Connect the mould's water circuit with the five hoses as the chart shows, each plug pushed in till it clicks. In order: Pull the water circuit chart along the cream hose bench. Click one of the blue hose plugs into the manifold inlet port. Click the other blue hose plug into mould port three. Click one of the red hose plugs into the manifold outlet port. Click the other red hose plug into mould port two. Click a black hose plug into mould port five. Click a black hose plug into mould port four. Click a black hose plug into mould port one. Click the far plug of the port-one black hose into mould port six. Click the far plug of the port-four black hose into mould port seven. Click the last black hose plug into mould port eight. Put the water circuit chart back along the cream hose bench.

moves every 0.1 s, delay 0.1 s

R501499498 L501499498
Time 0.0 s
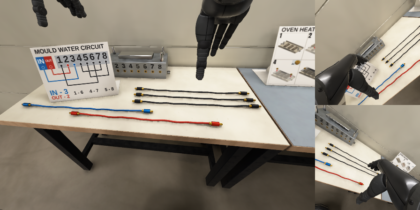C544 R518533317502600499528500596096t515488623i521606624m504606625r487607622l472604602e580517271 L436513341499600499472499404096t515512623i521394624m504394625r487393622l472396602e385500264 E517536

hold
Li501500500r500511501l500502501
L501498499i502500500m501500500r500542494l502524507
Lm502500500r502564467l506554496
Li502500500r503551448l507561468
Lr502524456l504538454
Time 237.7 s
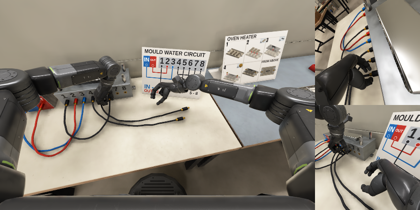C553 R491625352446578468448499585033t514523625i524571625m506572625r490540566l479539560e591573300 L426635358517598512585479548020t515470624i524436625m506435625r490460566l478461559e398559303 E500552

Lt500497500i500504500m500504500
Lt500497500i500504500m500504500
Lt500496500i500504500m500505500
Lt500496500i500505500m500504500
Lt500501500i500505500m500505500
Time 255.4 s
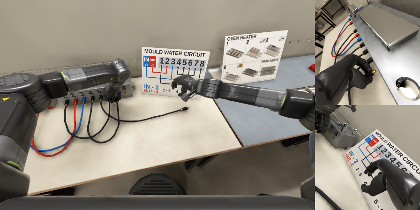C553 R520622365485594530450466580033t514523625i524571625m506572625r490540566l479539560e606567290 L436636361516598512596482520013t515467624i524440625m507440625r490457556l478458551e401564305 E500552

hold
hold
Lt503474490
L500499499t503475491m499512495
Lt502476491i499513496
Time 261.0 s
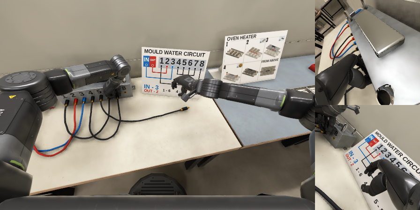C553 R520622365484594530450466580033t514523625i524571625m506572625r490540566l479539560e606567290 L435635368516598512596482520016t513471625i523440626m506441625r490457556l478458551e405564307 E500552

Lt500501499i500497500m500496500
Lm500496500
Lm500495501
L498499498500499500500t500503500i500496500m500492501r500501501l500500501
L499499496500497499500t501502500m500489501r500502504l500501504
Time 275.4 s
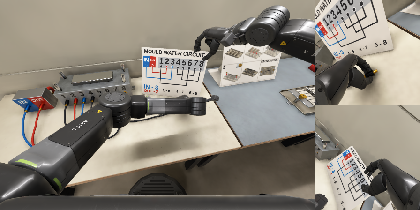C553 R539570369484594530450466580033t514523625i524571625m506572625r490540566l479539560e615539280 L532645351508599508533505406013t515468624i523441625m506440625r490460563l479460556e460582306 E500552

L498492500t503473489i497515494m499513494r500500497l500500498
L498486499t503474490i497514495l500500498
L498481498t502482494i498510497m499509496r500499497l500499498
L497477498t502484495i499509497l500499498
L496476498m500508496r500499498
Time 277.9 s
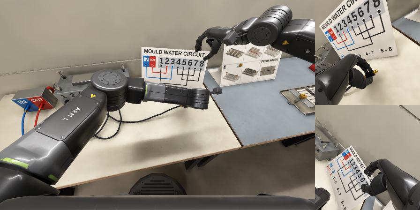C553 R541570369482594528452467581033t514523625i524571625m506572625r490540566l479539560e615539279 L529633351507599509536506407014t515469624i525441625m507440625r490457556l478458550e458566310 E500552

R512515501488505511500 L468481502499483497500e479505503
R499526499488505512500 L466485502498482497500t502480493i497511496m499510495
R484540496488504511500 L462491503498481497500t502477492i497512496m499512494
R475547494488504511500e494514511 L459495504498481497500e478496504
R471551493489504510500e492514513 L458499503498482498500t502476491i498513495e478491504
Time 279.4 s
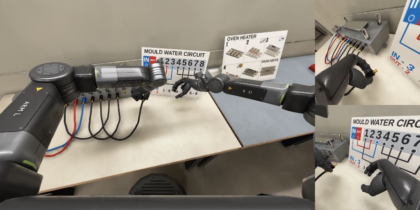C553 R518625363438578488479499598033t514523625i524571625m506572625r490540566l479539560e605563291 L474626356514598510596489475013t515469625i523441625m506441625r490457556l478458550e421561312 E500552

L459500502498481497500i499511496e477493494
L460502503498482497500m499509496
L462502504498483498500
L469506506498486498500
R499499499 L478509508499489498500
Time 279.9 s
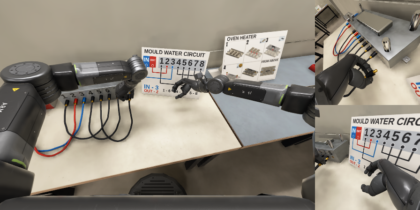C553 R519625363438578488479499598033t514523625i524571625m506572625r490540566l479539560e606563291 L454627358516598512598483507013t515469625i524441625m506441625r490457556l478458550e410559309 E500552

L487514509499493499500
L493516509500496500500
L497514508500498500500
L498510505
L499504502
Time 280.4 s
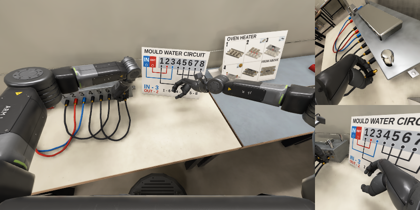C553 R518625363438578488479499598033t514523625i524571625m506572625r490540566l479539560e605563291 L447634363516598512596482520013t515469625i524441625m506441625r490457556l478458550e410562309 E500552

Lt501480493i498510496
L500499500501500500500t502479493
hold
Lt502478492i497511496
hold
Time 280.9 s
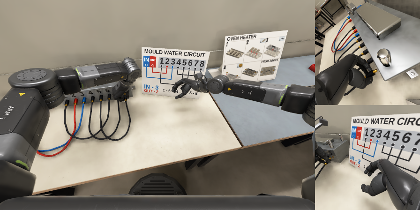C553 R518625363438578488479499598033t514523625i524571625m506572625r490540566l479539560e605563291 L447636364516598513596482520013t515469625i525441625m506441625r490457556l478458550e411563309 E500552

Lt502477492
hold
Lt502476492i498513496m500510496
hold
hold
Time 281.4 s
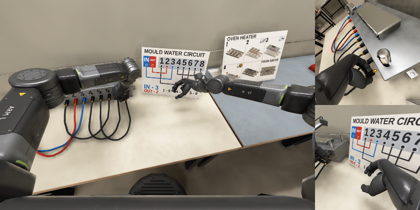C553 R518625363438578488479499598033t514523625i524571625m506572625r490540566l479539560e605563291 L447636364516598513596482520013t515469625i524441626m506441625r490457556l478458550e411563309 E500552

Lt502478493i498512496
Lt502480493i498511496m499509496
Lt502482495i498510497m499508497
Lt501484495i498509497m499507497
hold
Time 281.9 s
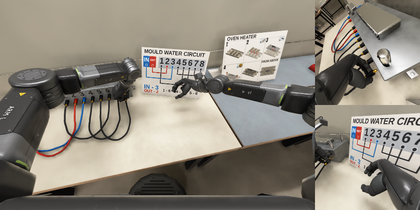C553 R518625363438578488479499598033t514523625i524571625m506572625r490540566l479539560e605563291 L447636364516598513596482520013t515469625i524441626m506441625r490457556l478458550e411563309 E500552

Lt501486496i499508497m500506498
hold
Lt501487497i499507498m500505498
Lt501488497
hold
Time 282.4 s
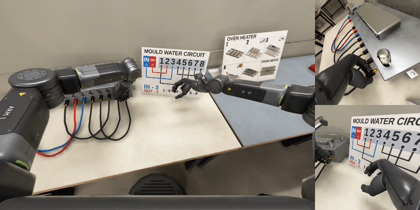C553 R518625363438578488479499598033t514523625i524571625m506572625r490540566l479539560e605563291 L447636364516598513596482520014t515469625i524441626m506441626r490457556l478458550e411563309 E500552

L499499500t501489497m500504498l500500501
L499500503t500490497i499506498r500501501
L499501505t500491498r500501502l501501502
L499501507r500501502l501501502
L499499507t501488497i499506498
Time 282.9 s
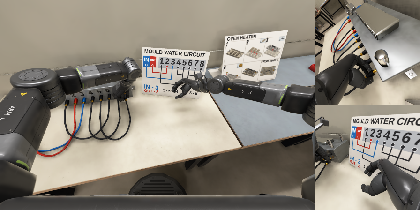C553 R518625363438578488479499598033t514523625i524571625m506572625r490540566l479539560e605563291 L447636365516598513596482520014t515470625i524441626m506441625r490458557l478458551e412563309 E500552

L498498506i499506498m500504499
L497497504r500500499
L497496503t501489497
L497496502
hold
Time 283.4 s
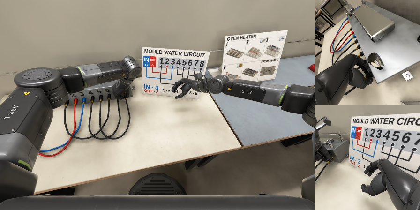C553 R518625363438578488479499598033t514523625i524571625m506572625r490540566l479539560e605563291 L446636368516598512596482520014t514470625i524441626m507441626r490458558l478459553e413563310 E500552

L498497501t502490498i499505499m500503499r500500501
hold
hold
L497497502t502491498r500500501l500500501
L497496502t502492498i499504499m500502499r500501502l501501502
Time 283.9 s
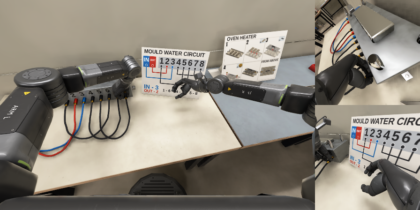C553 R518625363438578488479499598033t514523625i524571625m506572625r490540566l479539560e605563291 L446636368516598512596482520014t514471625i524441626m507442626r490458558l478459553e413563310 E500552

L497496503
L497497504t502493498m500501499r500501502l501501502
L496498505t502493499i500503499r500500502l500500502
L496498506r500500502l500500502
L497499504t503492498i499504498
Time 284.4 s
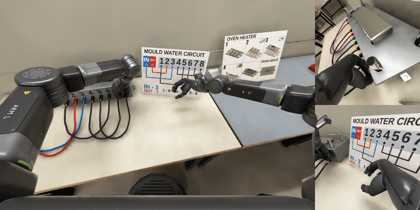C553 R518625363438578488479499598033t514523625i524571625m506572625r490540566l479539560e605563292 L446635370516598513596482520014t514471625i524442626m506443625r490459561l479460556e414563310 E500552

Li499503499
L499500498i500501499
L499500496t502492499i500502500m500501500
Lt502489498i499504499m499503499r500500498l500500498
Lt501490498
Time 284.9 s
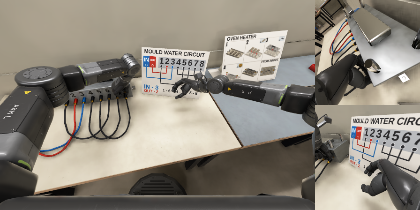C553 R518625363438578488479499598033t514523625i524571625m506572625r490540566l479539560e605563291 L446634370516598513596482520011t515469625i524443625m507442625r490459563l479460557e414563310 E500552

Lr500499497
Lm500501499l501499498
Lt501493498i500503499
L499500496t500494498i500502499m501500500
L500500492t500495499m500499501r500501501l500501501
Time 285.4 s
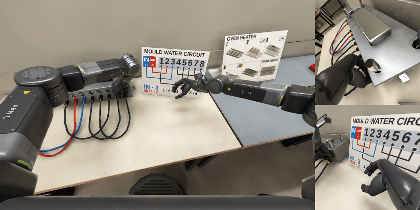C553 R518625363438578488479499598033t514523625i524571625m506572625r490540566l479539560e605563291 L446634370516598513596482520010t515468625i524443626m506443624r490458559l479459554e414563310 E500552

L501500489t500496499m500499501r500501502l500501502
L501499488r500501503
L502498488l500500502
L502498489r500500502
L501498492i500497500m500499500r500500502l500500502
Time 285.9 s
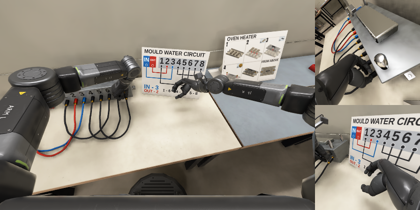C553 R519625363438578488479499598033t514523625i524571625m506572625r490540566l479539560e606563291 L447634365516598513596482520006t515465624i524445625m506442625r490459562l478460556e411562309 E500552

Lr500500502
L500499498r500500502l500500502
Lr500500502
hold
hold
Ll501501501
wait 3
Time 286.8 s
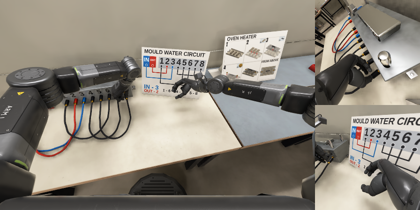C553 R518625363438578488479499598033t514523625i524571625m506572625r490540566l479539560e605563291 L447634364516598513596482520008t515464624i524442625m506442625r490459566l479461560e410562309 E500552

hold
L500498499t500504500i500497500m500497500
L500497499i500496500m500496500
L500497500501498502500t500506500i500494500m500494500
L501497501503497504500t500503500i500497500m500497500
L503497502506494508500t500505500i500495500m500496500
L504498504508493512500m500497500
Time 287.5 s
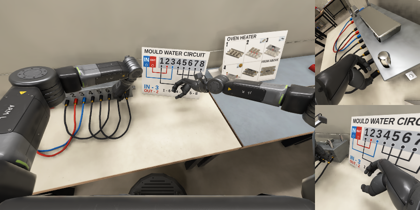C553 R518625363438578488479499598033t514523625i524571625m506572625r490540566l479539560e606563291 L447633364512598516596485522019t515470624i524436625m506436625r490459566l479461560e412562309 E500552

L505499504509492513500t500504500i500496500m500496500
L504501504508493512500m500498500
L502503503505495507500
L500506501502498503500
L498507501
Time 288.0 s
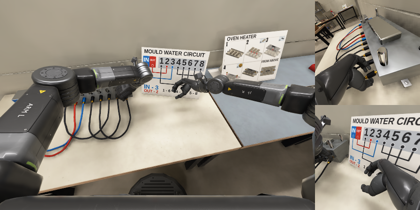C553 R518625363438578488479499598033t514523625i524571625m506572625r490540566l479539560e605563291 L448634367492596527595499532027t515474624i524432625m506432625r490459566l479461560e422564312 E500552

L498507500
L499504500
hold
hold
L499500499
hold
